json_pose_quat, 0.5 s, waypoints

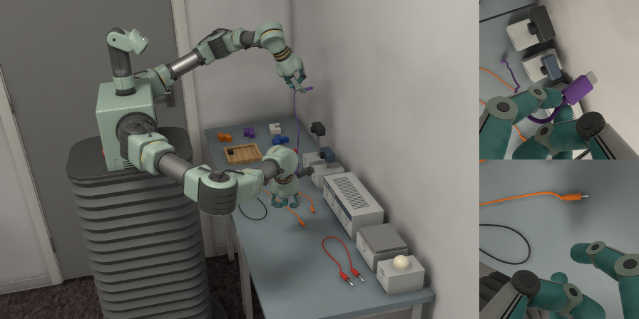R 480 -245 137, 16 44 -88, -30 -83 -47, 30, tips 0 28 102, 18 10 147, -18 10 147. L 636 69 393, 46 8 -88, 87 15 47, 14, tips 0 -28 100, 9 -1 144, -8 0 144. Base. Camera 123 -1620 1033, 14 88 -46, 98 -19 -7
{"right": {"position": [0.480, -0.245, 0.137], "rotation": [0.239, -0.956, 0.167, -0.040], "gripper": 0.030, "thumb": [0.000, 0.028, 0.102], "index": [0.018, 0.010, 0.147], "middle": [-0.018, 0.010, 0.147]}, "left": {"position": [0.636, 0.069, 0.393], "rotation": [0.154, 0.623, 0.744, 0.184], "gripper": 0.014, "thumb": [0.000, -0.028, 0.100], "index": [0.009, -0.001, 0.144], "middle": [-0.008, 0.000, 0.144]}, "base": [0.000, 0.000, 0.000]}

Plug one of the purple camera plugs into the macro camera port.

{"left": {"position": [0.633, 0.063, 0.392], "rotation": [0.156, 0.625, 0.743, 0.184], "gripper": 0.001, "index": [-0.005, 0.002, 0.138], "middle": [0.004, 0.002, 0.137]}}
